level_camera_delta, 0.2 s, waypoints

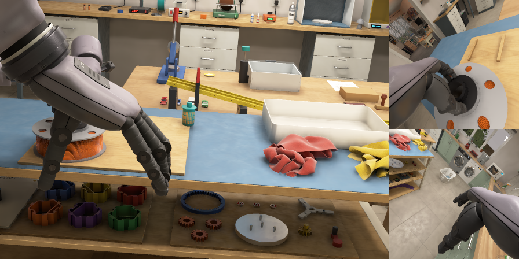R -85 236 473, 0 100 0, 97 0 23, 96, tips 15 -12 123, 26 105 124, 5 106 125, -16 106 122, -40 102 103. L -318 451 1267, 1 100 0, 75 -1 -66, 68, tips 15 -5 125, 24 -89 126, 5 -89 125, -11 -40 66, -27 -38 59. Base. Camera 557, 2 35 94, 100 -6 0

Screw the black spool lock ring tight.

R500500500500500500500 L499501500500471502499t500500500i500500500m500500500r500500500l500500500 B500500500
